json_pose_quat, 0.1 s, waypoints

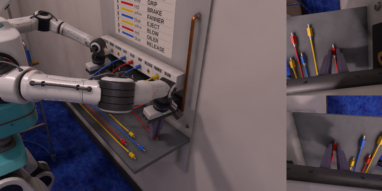R 516 -320 16, 2 21 -98, -100 10 0, 14. L 518 168 17, 0 14 -99, 100 3 0, 14. Camera 7 -901 687, 52 67 -53, 80 -61 1
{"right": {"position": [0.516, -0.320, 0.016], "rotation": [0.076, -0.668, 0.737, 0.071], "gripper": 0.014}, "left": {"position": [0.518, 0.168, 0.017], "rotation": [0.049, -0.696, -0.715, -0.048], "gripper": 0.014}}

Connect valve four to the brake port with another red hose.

{"right": {"position": [0.514, -0.320, 0.038], "rotation": [0.075, -0.672, 0.734, 0.071], "gripper": 0.000}, "left": {"position": [0.515, 0.168, 0.044], "gripper": 0.000}}
